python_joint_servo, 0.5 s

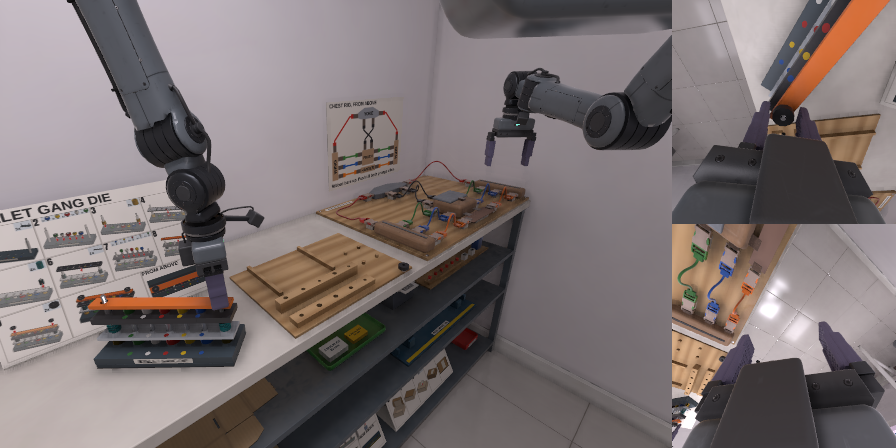R joints 29 -3 -4 74 -4 -104 9, 590 -188 259, 0 0 -100, 0 -100 0, 94. L joints -24 96 -61 114 -5 -18 -148, 75 502 132, 0 0 -100, 89 46 0, 39. Torso joints 788. Base. Camera -407 239 490, 91 8 -40, 8 -100 -2
right.servo_j([0.515, -0.058, -0.070, 1.293, -0.069, -1.811, 0.156])
right.gripper.move(0.094)
left.servo_j([-0.417, 1.678, -1.067, 1.989, -0.092, -0.319, -2.583])
left.gripper.move(0.039)
torso.move(0.788)
base.move(0.000, 0.000, 0.000)

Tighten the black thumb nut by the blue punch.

left.servo_j([-0.383, 1.680, -1.097, 1.990, -0.095, -0.316, -1.813])
